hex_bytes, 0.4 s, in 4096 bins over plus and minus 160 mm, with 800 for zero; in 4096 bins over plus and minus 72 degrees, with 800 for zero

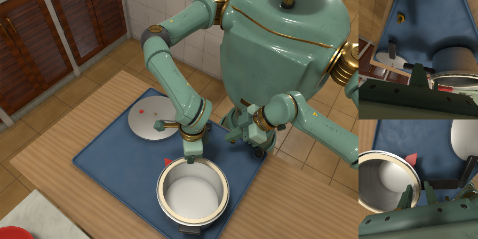R 35 694 383, 0 100 0, -9 0 100, 30. L 161 700 448, -60 80 6, -10 0 -99, 0. Base. Camera 846, 0 80 59, 100 0 0

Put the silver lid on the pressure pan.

7C7C4177D8038008F77BA800800800800800800FF0800800800
